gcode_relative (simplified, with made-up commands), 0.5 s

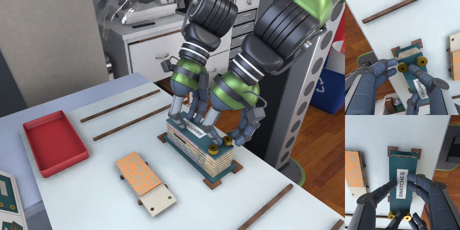R 461 116 95, 0 0 -100, -98 -18 0, 20, tips 0 -20 145, 12 18 147, -12 18 147. L 438 220 97, 0 -1 -100, 91 -42 0, 23, tips 0 21 145, 12 -20 146, -12 -19 147. Base. Camera 749 465 446, -46 -66 -60, -81 59 -3

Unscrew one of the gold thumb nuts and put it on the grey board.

T1 G91 G1 X0.0 Y0.0 Z0.0 A0.0 B0.0 C0.0 S19.8
T2 G91 G1 X0.4 Y-0.1 Z-0.3 A-0.1 B0.1 C-35.4 S23.5
